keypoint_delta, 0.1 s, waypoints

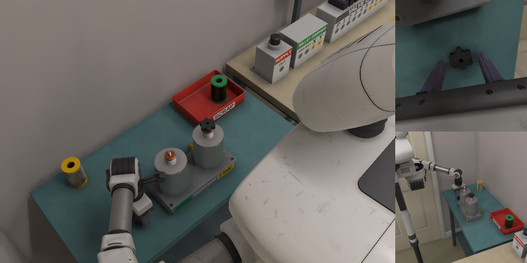R -210 1058 556, 0 100 0, 65 0 -76, 60. Base. Camera 1091, -3 78 63, 100 4 0

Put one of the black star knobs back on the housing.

R500515500501500500500500499 B500500500
